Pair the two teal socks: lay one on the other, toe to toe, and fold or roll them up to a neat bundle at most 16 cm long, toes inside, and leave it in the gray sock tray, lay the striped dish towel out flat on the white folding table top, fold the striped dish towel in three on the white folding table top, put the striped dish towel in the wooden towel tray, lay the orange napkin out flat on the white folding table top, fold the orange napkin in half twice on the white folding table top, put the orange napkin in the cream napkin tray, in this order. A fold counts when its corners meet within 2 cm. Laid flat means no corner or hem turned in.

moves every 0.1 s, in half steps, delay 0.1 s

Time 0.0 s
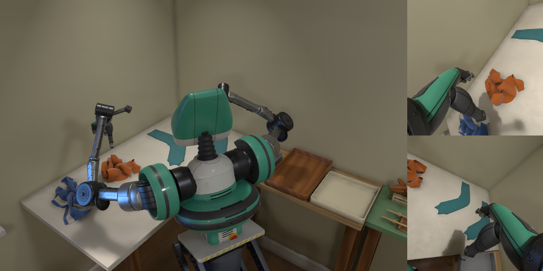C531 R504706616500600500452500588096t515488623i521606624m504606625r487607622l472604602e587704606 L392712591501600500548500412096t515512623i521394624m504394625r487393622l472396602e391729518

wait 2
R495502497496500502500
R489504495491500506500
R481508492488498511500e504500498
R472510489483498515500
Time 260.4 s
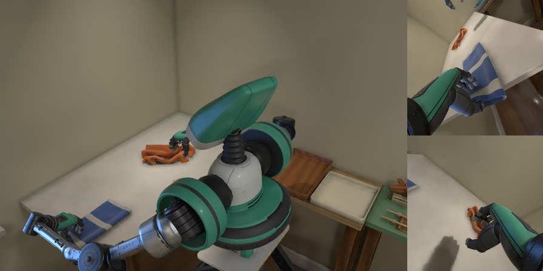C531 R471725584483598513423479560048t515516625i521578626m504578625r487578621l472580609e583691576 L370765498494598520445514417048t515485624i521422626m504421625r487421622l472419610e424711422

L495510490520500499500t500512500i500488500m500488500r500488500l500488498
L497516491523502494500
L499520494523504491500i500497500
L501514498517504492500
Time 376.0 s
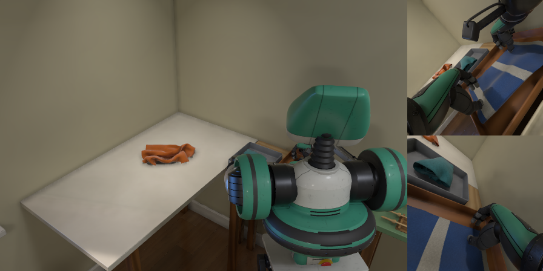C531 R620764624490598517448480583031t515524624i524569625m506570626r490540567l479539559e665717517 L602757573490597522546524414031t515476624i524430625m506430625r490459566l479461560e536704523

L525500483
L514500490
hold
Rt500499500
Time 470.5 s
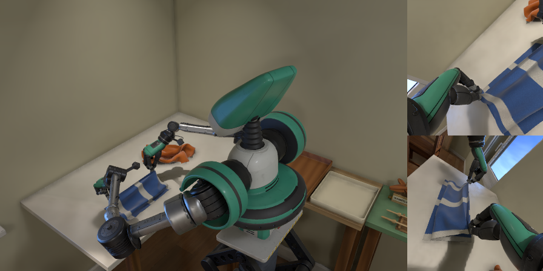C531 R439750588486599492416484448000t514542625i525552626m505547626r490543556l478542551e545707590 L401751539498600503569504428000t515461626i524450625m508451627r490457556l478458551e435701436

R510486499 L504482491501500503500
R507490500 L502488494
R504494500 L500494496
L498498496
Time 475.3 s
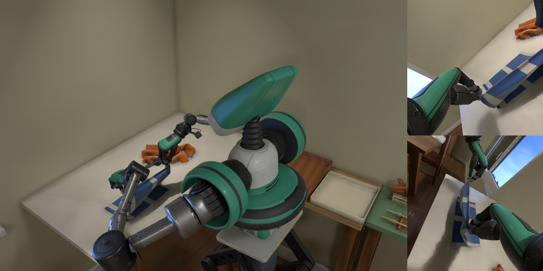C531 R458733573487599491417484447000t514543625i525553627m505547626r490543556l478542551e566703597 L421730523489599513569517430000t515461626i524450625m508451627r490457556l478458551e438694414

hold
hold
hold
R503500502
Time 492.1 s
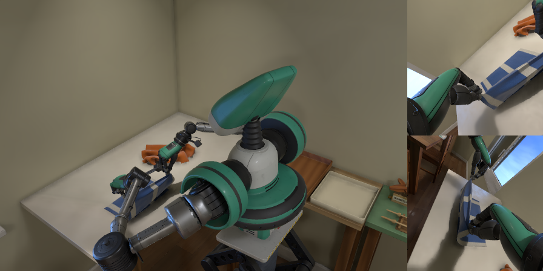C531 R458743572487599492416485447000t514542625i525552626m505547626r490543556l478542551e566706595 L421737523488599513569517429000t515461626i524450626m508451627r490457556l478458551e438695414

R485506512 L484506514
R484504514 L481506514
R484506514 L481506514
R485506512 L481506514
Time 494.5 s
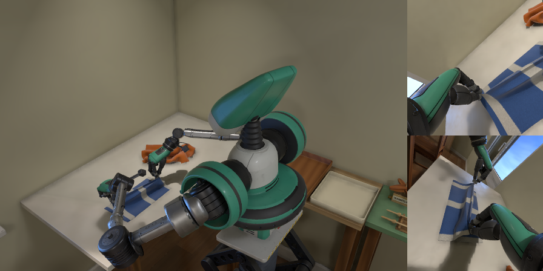C531 R444757583487599492416485447000t514542625i525552626m505547626r490543556l478542551e551711590 L403753538489599513569517429000t515461626i524450625m508451627r490457556l478458551e437704430

R494510506 L491514506
R495508504e496496502 L494510506
R498504503 L496508502e498496503
R499502502
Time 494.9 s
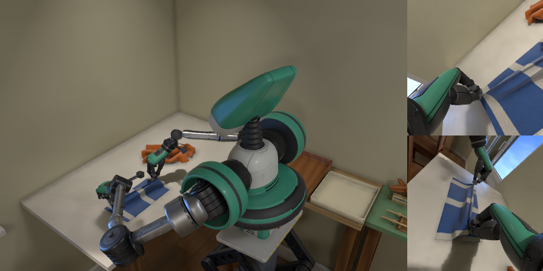C531 R442759584487599492416485447000t514542625i525552626m505547626r490543556l478542551e549711589 L401756539489599513569517429000t515461626i524450625m508451627r490457556l478458551e437705432

hold
L500500500
L500500500
hold
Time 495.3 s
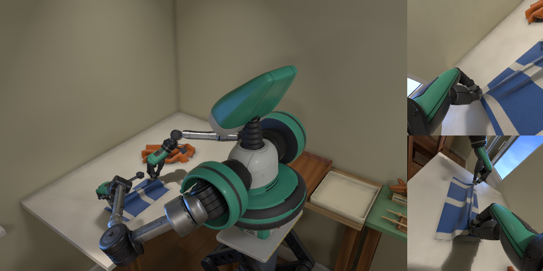C531 R442759584487599492416485447000t514542625i525552626m505547626r490543556l478542551e549710589 L401757539489599513569517429000t515461626i524450625m508451627r490457556l478458551e437705432

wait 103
R499500502 L497502501498500499500
R497502505 L495504504498500496500
R493506507 L491508506494500494500
R493508507 L488512507493500493500
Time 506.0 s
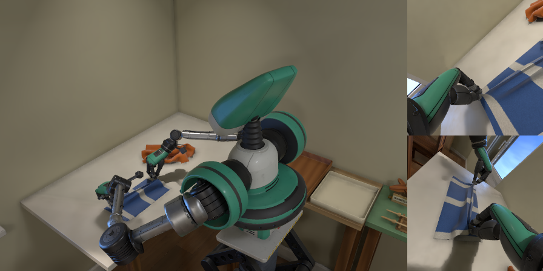C531 R442760585487599492416485447000t514542625i525552626m505547626r490543556l478542551e548710589 L400757540490599511569515429000t515461626i524450625m508451627r490457556l478458551e437705433

R492508509502502501500 L488514507493500493500
R490506508 L488512507493500496500
R492508509 L488512507495500497500
R492510509 L491512506
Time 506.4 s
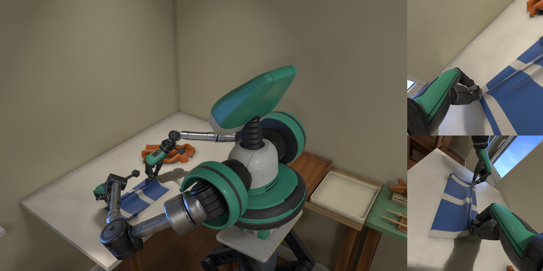C531 R439762586487599493416485448000t514543625i525552626m505547626r490543556l478542551e546710588 L398760542495600506569508429000t515461626i524450625m508451627r490457556l478458551e436705438

R493510507 L491510506
R494506506 L492510505
R494504506 L493508503
R495504504 L496506502
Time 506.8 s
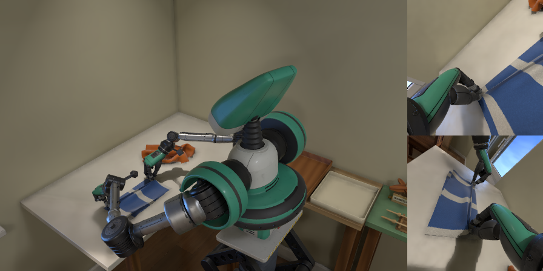C531 R438764588487599493416485448000t514543625i525552626m505547626r490543556l478542551e543711587 L396763543496600506570507429000t515461626i524450626m508451627r490457556l478458551e436705441

hold
hold
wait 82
R503500499 L505500496
R504500498 L509500494
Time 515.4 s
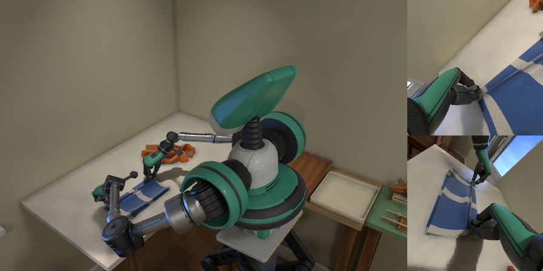C531 R437764588487599493416485448000t514543625i525552626m505547626r490543556l478542551e542711586 L396764543495600506570507429000t515461626i524450625m508451627r490457556l478458551e437706441

R505500496497498501500 L510500492
R505500496 L510500492
R505500496 L510502492
R505500496 L509500494
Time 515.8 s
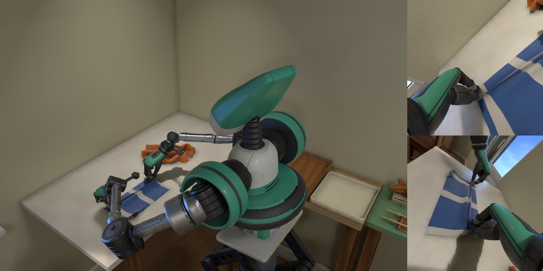C531 R438764587487599492416484447000t514543625i525552626m505547626r490543556l478542551e543711586 L398764542495600506570507429000t515461626i524450625m508451627r490457556l478458551e437706439

L505500496
hold
hold
hold
hold
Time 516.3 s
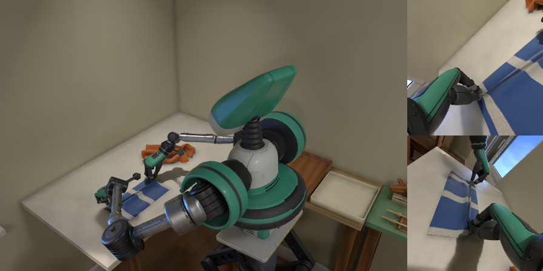C531 R438764587487599492416484447000t514543625i525552626m505547626r490543556l478542551e544711586 L399764541495600506570507429000t515461626i524450625m508451627r490457556l478458551e437706438

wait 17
Rt502518493i496488495m500493495r499500501 Lt502477492i497508497m497509495r499500501
Rt502506497i498497498m501502498r500499504l501498502 Lt501490496i499499499m499499497r499501502l500500502
Rt501492499i499508499m501513499r500498508l500499504 Lt500505498i500488501m499487499r500502505l501503505
Rt501487499i499510499m501513499r500499506l500498505 Lt500511498i500486500m499484499r500503508l501502504
Rt501486499i499512499m501512500r500499503l500499504 Lt500513499i500484499m499485500l500501503
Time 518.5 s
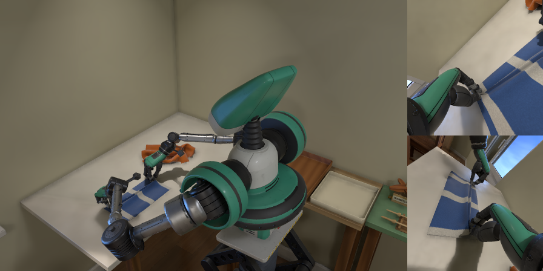C531 R439764587487599492416484447000t515540624i524556625m506554625r490541561l478540554e544711586 L399764541495600506570507429002t515461625i524445627m507444625r490458559l479460554e437706438

Rt500491500i500507500r500500502l500500502 Lt500509500i500491499m499493500r500501505l500500502
Rt500497500i500502500m500503501r500500502l500500502 Lt500503500i500497500m500499500
Rr500500502 Ll500500502
Rt500501500l500500502 Li500501500l500500502
Rr500499501
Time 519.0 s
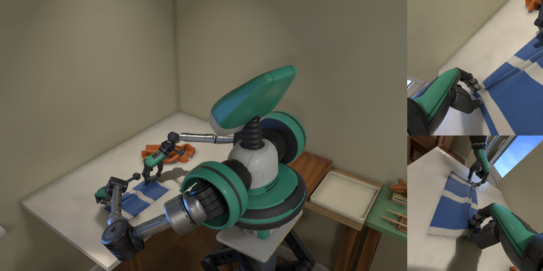C531 R439764587487599492416484447020t515529624i524564625m506564626r490541565l478540558e544711586 L399764541495600506570507429023t515473624i524434626m506434625r490460566l478460558e437706438

Rr500499501l501500502
Ll501500501
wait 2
R494498506 L495498504
R491494511 L490498508
R490490512 L486496510498500499500
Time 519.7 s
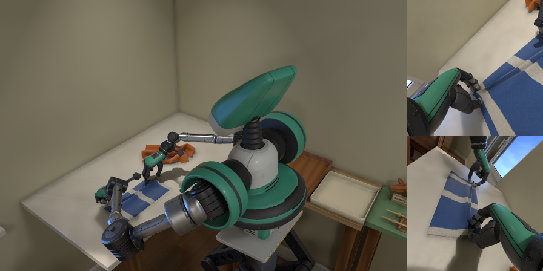C531 R438764588487599491416484447019t515530624i524564625m506564626r490540566l479539560e542711586 L398764542495600506570507428023t515472624i524434625m506434625r490460566l479460559e437706439

R491488511502502501500 L487492508l500501500
R494482506503506499500 L492484505
R499476502501508498500 L499476502498500499500
R501474498501508498500 L501470498
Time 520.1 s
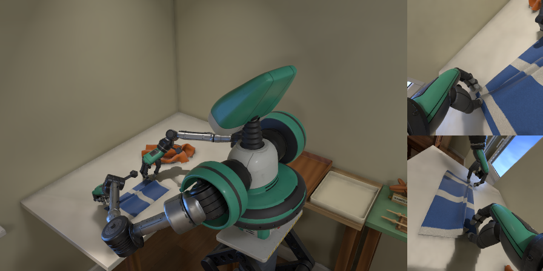C531 R436762590487599493415485449019t515530624i524564625m506564626r490540566l479539560e542710586 L396762543496600505570506428023t515472624i524434625m506434625r490460566l479461559e436705441

R500478500501510498500 L501472498498500499500
R500484500499518497500 L500482500
R500490500499528497500 L500490500
R501494498500532496500 L503492499
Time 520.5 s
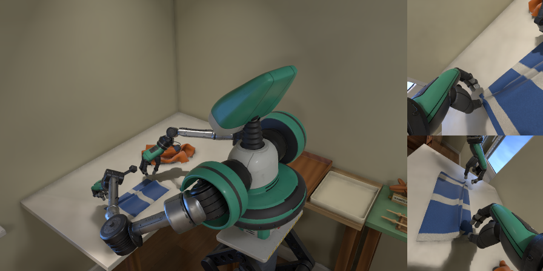C531 R436757590488599494411486457019t515530624i524564625m506564626r490540566l479539560e544708588 L396757543497600504570505428023t515473624i524434625m506434625r490460566l479461559e436704441

R502494497500532496500 L504492498498500499500
R502492497499532497500 L504494498
R504494498499532497500 L504494498
R505494496500532496500e512494508 L502494497
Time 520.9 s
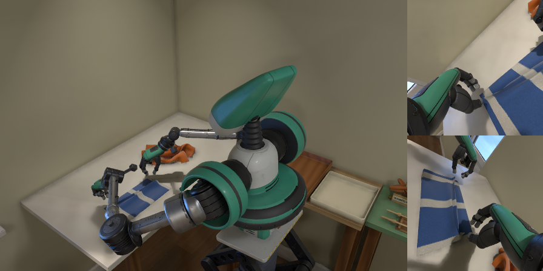C531 R437756590489599497402489483019t515530624i524564625m506564626r490540566l479539560e549708590 L397756543497600503570504428023t515473624i524434625m506434625r490460566l479461559e435703441

R503494495500532496500 L502494497
R503494495499532497500 L505494496499500497500
R505496496498532496500 L508494495
R505496496499532494500 L506494494
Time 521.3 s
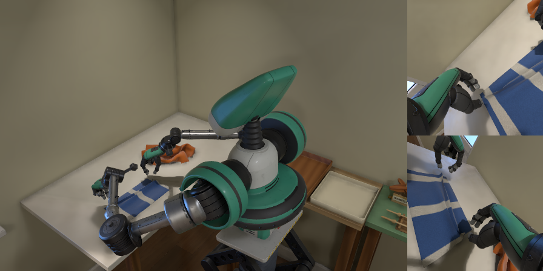C531 R437755589491600499400491504019t515530624i524564625m506564626r490540566l479539560e550708591 L398755542498600503570503428023t515473624i524434625m506434625r490460566l479461559e435703440

R504496493500532496500 L506498494
R504496493500532496500 L506498494
R505496496499532497500 L509498494498500499500
R506496494499532497500 L509498494
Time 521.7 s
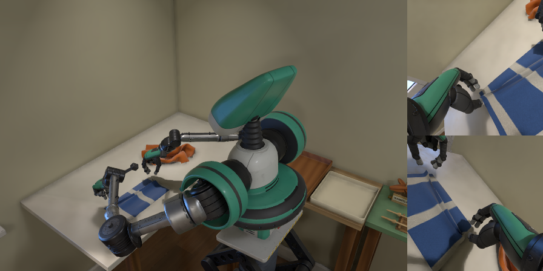C531 R439754588495600500405495530019t515530624i524564625m506564626r490540566l479539560e549710589 L399754541499600503570503428023t515473624i524434625m506434625r490460566l479461559e435702439

R507498493500530496500 L509498494
R507500493500528496500 L508498495e497492493
R506500494500526496500 L508498495498500499500
R506498494499520497500 L505498496
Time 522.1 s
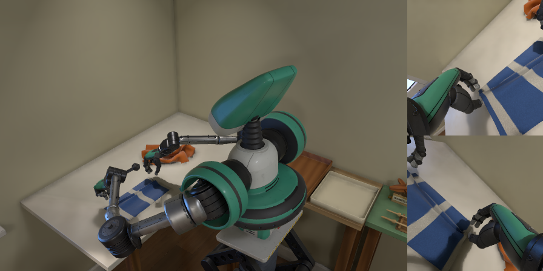C531 R440754587497600501414497551019t515530624i524564625m506564626r490540566l479539560e547712587 L401754540499600502570502428023t515473624i524434625m506434625r490460566l479461559e435701437

R505498496501514498500 L505500496
R503500499501508498500
hold
hold
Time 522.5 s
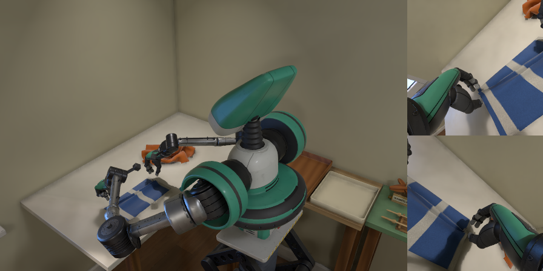C531 R441754586499600501419498559019t515530624i524564625m506564626r490540566l479539560e546712587 L402754539499600501570501428023t515472624i524434625m506434625r490460566l479461559e435701437

hold
R503502492500504500500t500494500i500506500m500506499 L505502496500498500500t500505500i500494500m500494500
R507504485500508500500t500488500i500512500m500512499 L512506493500494500500t500511500i500489500m500489500
R510510480500510500500t500484500i500516500m500516500e499504497 L515510491500490500500t500516500i500484500m500484500
R511514479500512500500t500485500i500514500m500514500 L515514491500488500500t500513500i500487500m500488500
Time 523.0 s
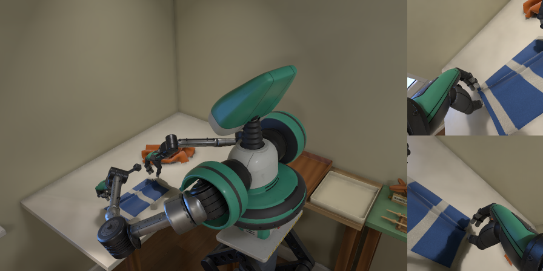C531 R442754585499600501421498561029t515525624i524569625m506569625r490540566l479539560e546713586 L403754538499600501571501430033t515477624i524429626m506429625r490460566l479461559e435702436

R509516482498516499500 L514518493500488500500m500493500
R507518485498516499500m500504500 L512518493500488500500
R505520492500512500500 L507518497500492500500
R504522498501506498500 L503520499498494499500
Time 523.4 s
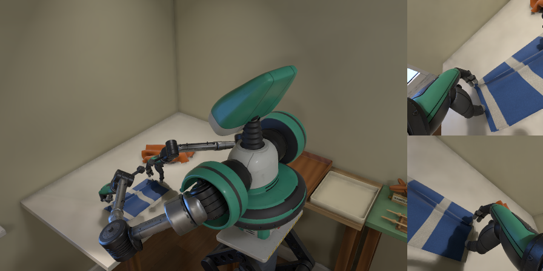C531 R444758581499600501429499570058t515510624i524583625m506583625r490540566l479539560e546716584 L406758536499600501578501437058t515490624i524416626m506417625r490460566l479461559e436704436

R502522501 L500520500
R502520504500502500500 L500520500
R502516504 L499516502
R501510503 L499512502
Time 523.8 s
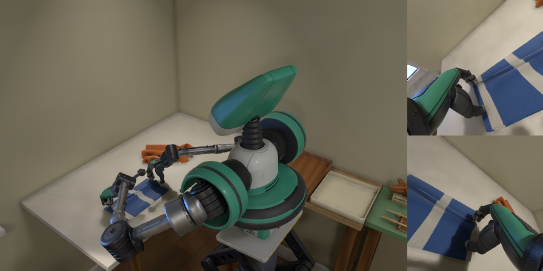C531 R444763581500600501430499572058t515510624i524583625m506583625r490540566l479539560e546717583 L406763536500600500579500439058t515490624i524416626m506417625r490460566l479461559e437706437

R501506503
Li500501500
hold
hold
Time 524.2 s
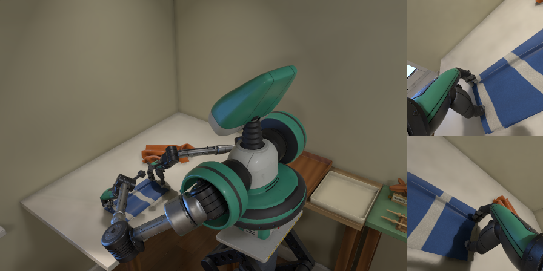C531 R444764582500600501430499572058t515510624i524583625m506583625r490540566l479539560e546717583 L406764537500600501579501439058t515490624i524417625m506417625r490460566l479461559e437706437

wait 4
R500502500 L500502500
L500504500
R501504498
L501504498
R500504500
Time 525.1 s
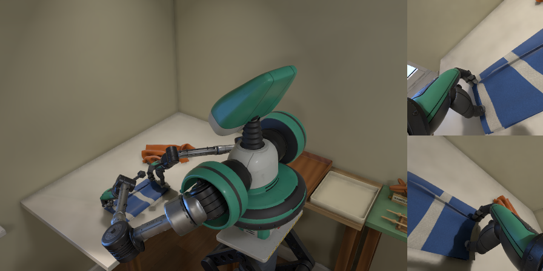C531 R445765581500600501430499572058t515510624i524583625m506583625r490540566l479539560e546717583 L406764537500600501579501439058t515490624i524417625m506417625r490460566l479461559e437707437

L500502500i499500500
R500504500
R500504500 L502502501
R500504500
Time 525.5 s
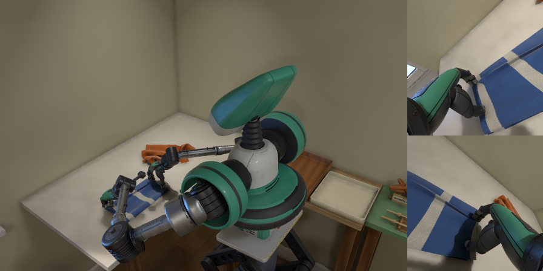C531 R444766581500600501430499572058t515510624i524583625m506583625r490540566l479539560e546718582 L406765537500600501579501439058t515490624i523417625m506417625r490460566l479461559e437707437

L500502500
R501502498 L500502500i501501500
R500504500 L500502500
R500502500 L500502500
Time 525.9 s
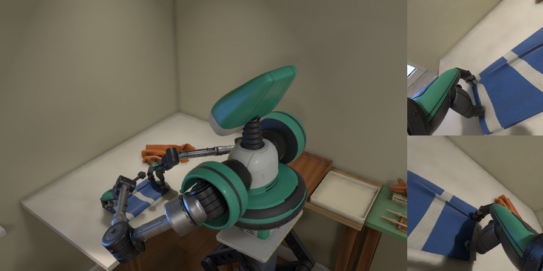C531 R444766581500600501430499572058t515510624i524583625m506583625r490540566l479539560e546718582 L406766537500600501579501439058t515490624i524417625m506417625r490460566l479461559e438707437

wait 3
Li500499500m500499500
Rt500501500 L500500500502500501500
R500502500502500501500 L500502500
R500502500502500504500 L501502498503500502500
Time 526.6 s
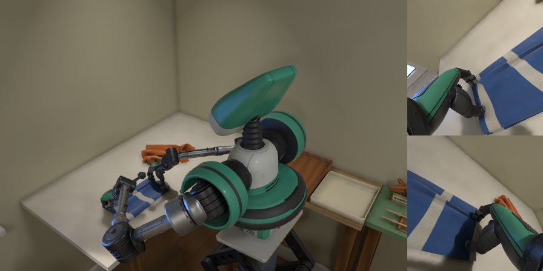C531 R444766581500600501430499572058t515510624i524583625m506583625r490540566l479539560e546718582 L406766537499600501579501439058t515490624i524417625m506416625r490460566l479461559e438707437

R501504498504500505500 L501502498502500504500
Rt501501501 L500502500502500504500t501500500
R502504501 L500504500
hold
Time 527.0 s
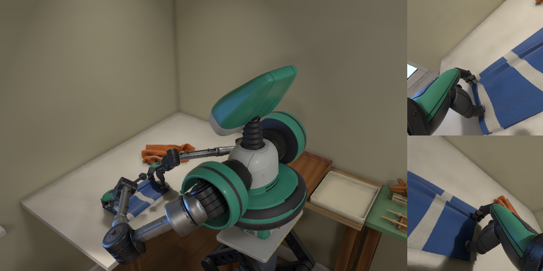C531 R444766581497600503430496572058t514510624i524583625m506583625r490540566l479539560e547718582 L406766537497600503579504439058t514490624i524416625m506416625r490460566l479461559e438708436

hold
hold
R496504502t501494500i500506500m500506500 L498504503t501505500i500495500m500496500
R493504507t501492500i500507500m500507500 L494504506t501506500i500494500
R493504507t501491499 L494504506t501507500i500494499
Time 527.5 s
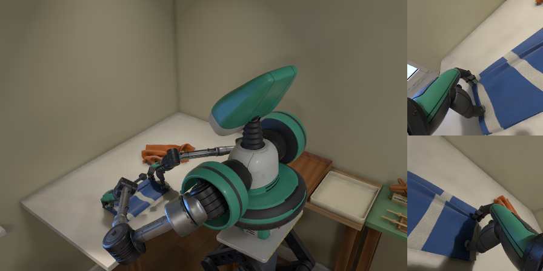C531 R444766582498600503430497572060t515509625i524584625m506584625r490540566l479539560e547718582 L406766537497600503579504439060t515491624i524416625m506416625r490460566l479461559e438708436

R495502504t501493499 Li500498500
Li500501500m500499500
Lt502503500
Rt500498500 Lt502502500
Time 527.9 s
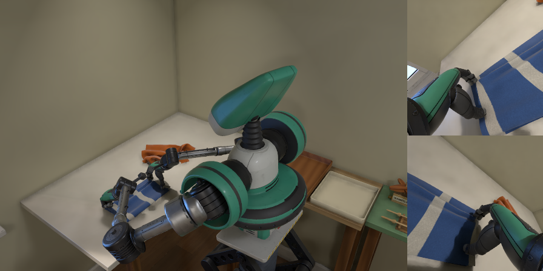C531 R443766583498600503430496572074t516501624i524590625m506590625r490540566l479539560e546718582 L405766537497600503579504438069t515496624i524411625m506412625r490460566l479461559e438708437

Rt500499500
Lt502501500
R498502503t500494500i500506500m500506500 L497504501t502506500i500496500m500495500
R493502507t500492500i500507500m500507500 L495502504
R493502507 L495504504t501506500
Rt500495499
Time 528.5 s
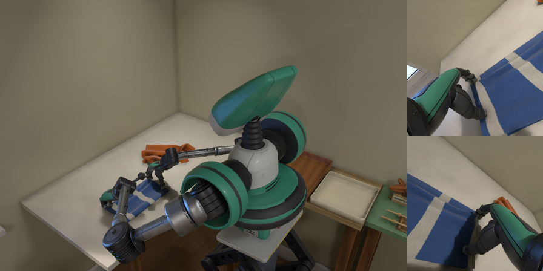C531 R443766583498600503430496572083t515497624i524595625m506594625r490540566l479539560e545718582 L404766538497600503579504438076t516500624i524409625m507408625r490460566l479461559e438708437

L500502500
R500502500t500499500
Lt500501500
Rt500501500 Lt500499500
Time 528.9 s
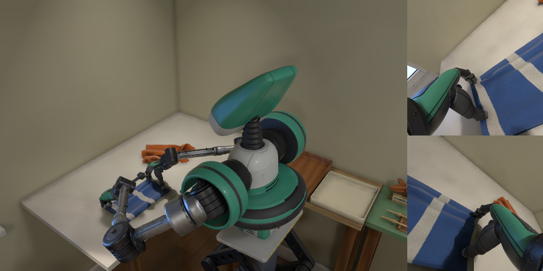C531 R442766584498600503430496572089t515493624i524597625m506597625r490540566l479539560e545718582 L404766538497600503579504438079t516502624i524408625m507407625r490460566l479461559e438708438

Rt499502500
R500498500i500498500m500499500 L500500500t500502500i500497500m500497500
R500488500t500508502i500495501m500496501r500500499l500500499 L500492500
R499482502502500501500t500504500i500499500m500499500r500501500 L500486500m500498500
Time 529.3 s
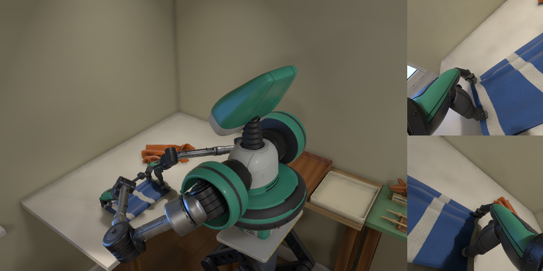C531 R442766584498600503430496572087t515494624i524596625m506596625r490540566l479539560e545718582 L404766538497600503579504438081t516502624i524406625m507406625r490460566l479461559e438708438

R498480499t500503500r500501500 L500482500
R503482495500498500500r500500501 L505484496498500499500t499499500
R508488491498496499500l500500501 L513490487
R510494488497496498500 L518494483498500496500
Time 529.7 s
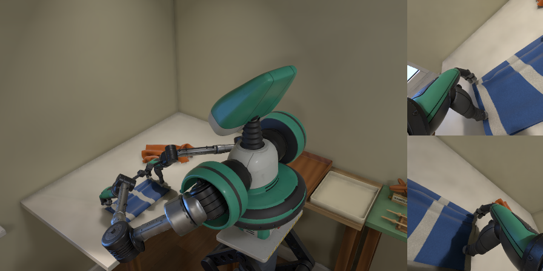C531 R443762583497600503430496571082t515499624i524595625m506595625r490540566l479540559e545717583 L405763537497600502579503438083t515503624i524405625m507405625r490460566l479461559e437707437

R511498486495496497500 L521498483498500496500t500499500
R511504490 L516502486498500496500
R508512495499498497500 L510512492
R504516498 L504516498
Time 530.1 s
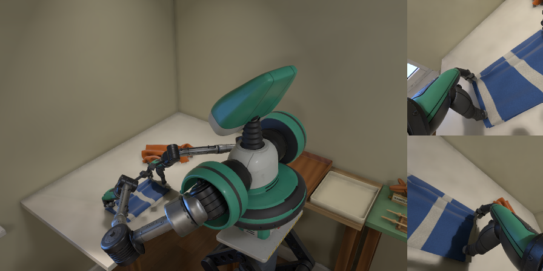C531 R445763581499600501428499569082t515499624i524595625m506596625r490540566l479540560e547717583 L409763534500600501579501439082t515502624i524405625m507405625r490460566l479461559e438706434

R503516499500500500500 L503516499
R501512498 L500510500
R500506500 L500504500
hold
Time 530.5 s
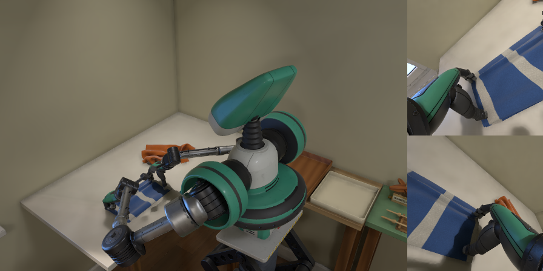C531 R445766581500600501428499569082t515499624i524596625m506595625r490540566l479540560e548718583 L409765534500600501579500439082t515502624i524405625m507405625r490460566l479461559e438707434

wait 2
R500502500 L500502500
R500504500 L500504500
R500504500 L500506500
R500504500
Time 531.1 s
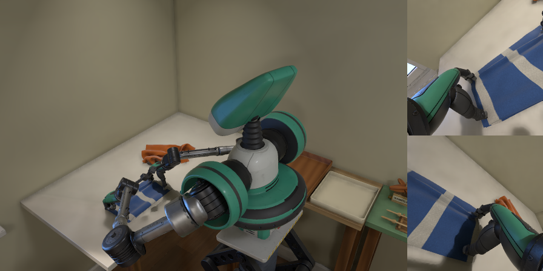C531 R445766581499600501428499569082t515499624i524596625m506595625r490540566l479540560e548718582 L409766534500600501579501438082t515502624i524405625m507405625r490460566l479461559e438708434

R500504500i500499501 L501504498
R500504500m500500501 L501506498
hold
R500504500
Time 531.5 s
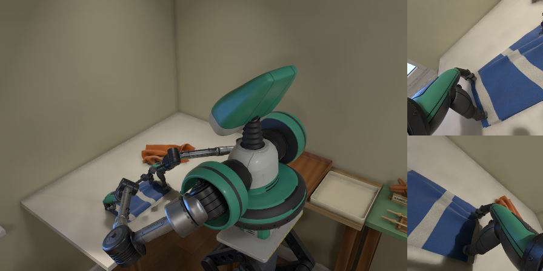C531 R445766581499600501428499569082t515498624i524595626m506595626r490540566l479540560e548718582 L409766534500600501579501438082t515502624i524405625m506405625r490460566l479461559e438708434

hold
Rm500500499 L500506500m499500500
hold
Ri500500499
R500504500t501499500
Lm500499501
hold
Rt501497500i499502500m500502500 Lt501502500i500498500m500497501
R498504503t501495500i499504500m500504500 L497506501t501503500i500497500m500495500
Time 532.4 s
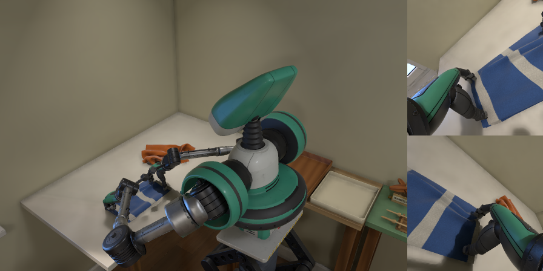C531 R445767581499600501428499569082t515498624i524595625m506596625r490540566l479540560e548718582 L409766534500600501579501438082t515502624i524405625m506405625r490460566l479461559e438708434

R494504506t501494500i500505500m500504500 L496506502t501504500
Rm500504500 L496506502m500495500
hold
Ri500499500 Lt501502500m501495500
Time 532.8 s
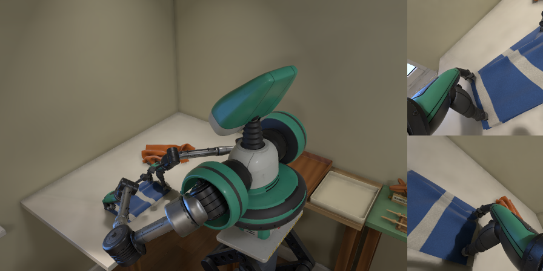C531 R445767581500600501428499569091t515494625i524601625m506599625r490540566l479540560e547718582 L408766535500600501579501438087t515505625i524402625m506403625r490460566l479461559e438708434

hold
Rm501501501 Lm501495500
Lm500496500
Rt500499499
Rt499500500i500498501 Lt500502499
Rt500502501i500497501m500499500r500500499l500500499 Lt500505499i500497500m500495500
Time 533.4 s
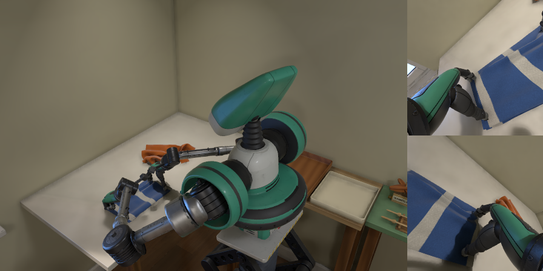C531 R445767581499600501428499569091t515493624i524599625m507600626r490540566l479540560e547718582 L408766535500600501579501438089t515505625i524402625m507400625r490460566l479461559e438708435

R498506503t500501501i500498501m500499500 L497504501t500506499m500494500
R496506507t500499500i500502500m500501500 L495504504t501506499
Rt500497499i500505499m500503499 L495506504
Ri500505499l500500501
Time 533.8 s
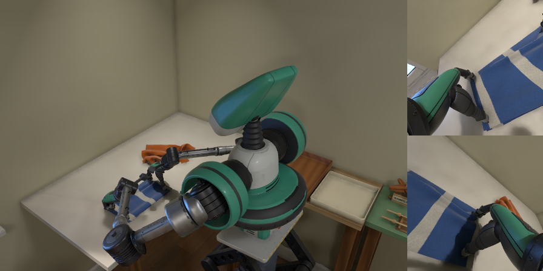C531 R444767582500600501428499569092t515492624i524599626m506599626r490540566l479540559e547718582 L408766535500600501579501438096t515510624i524399625m507395625r490460566l479461559e438708435

Rm500505500r500500501 L500504500t500501500i500501500
R499504502i500501500m500504500 Lt500491502i500506501m500505500r500499499l500499499
Rm500505500 Lt500485504i499508502m500509501r500500497l501500497
Lt500483504i499509502m500510501
